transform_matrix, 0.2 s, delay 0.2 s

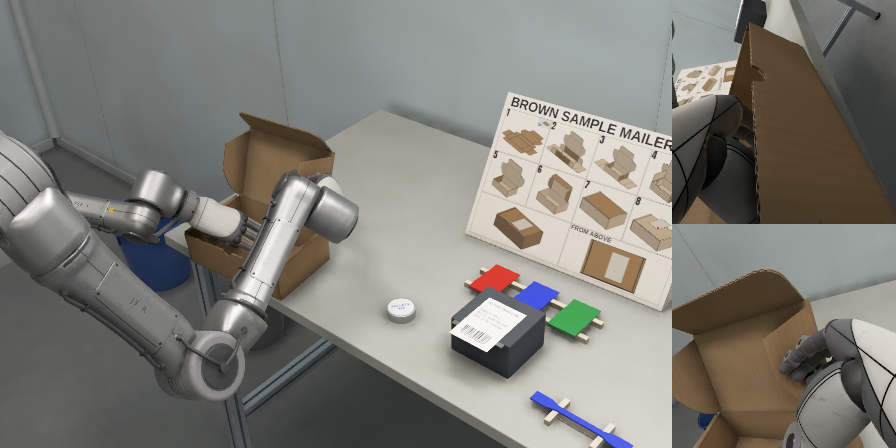R 643 -114 961, -11 86 -50, 99 12 0, 84, tips 10 0 134, 25 99 136, 6 101 135, -12 102 131. L 600 -3 820, 57 6 -82, -24 97 -9, 54, tips 13 -16 134, 25 -86 136, 6 -86 135, -11 -86 131. Base. Camera -249 -1177 1846, 56 60 -57, 69 -72 -8
right matrix: -0.061 0.992 -0.108 0.643 0.492 0.124 0.862 -0.114 0.868 -0.001 -0.496 0.961; gripper: 0.084; thumb: 0.010 0.000 0.134; index: 0.025 0.099 0.136; middle: 0.006 0.101 0.135; ring: -0.012 0.102 0.131
left matrix: -0.789 -0.241 0.565 0.600 -0.251 0.966 0.062 -0.003 -0.561 -0.093 -0.823 0.820; gripper: 0.054; thumb: 0.013 -0.016 0.134; index: 0.025 -0.086 0.136; middle: 0.006 -0.086 0.135; ring: -0.011 -0.086 0.131
base: 0.000 0.000 0.000

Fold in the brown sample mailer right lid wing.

right matrix: -0.061 0.992 -0.109 0.664 0.495 0.125 0.860 -0.102 0.867 -0.001 -0.499 0.953; gripper: 0.085; thumb: 0.011 0.001 0.134; index: 0.025 0.101 0.135; middle: 0.007 0.102 0.135
left matrix: -0.795 -0.242 0.556 0.600 -0.250 0.966 0.064 -0.001 -0.553 -0.088 -0.829 0.809; thumb: 0.013 -0.017 0.133; index: 0.027 -0.088 0.136
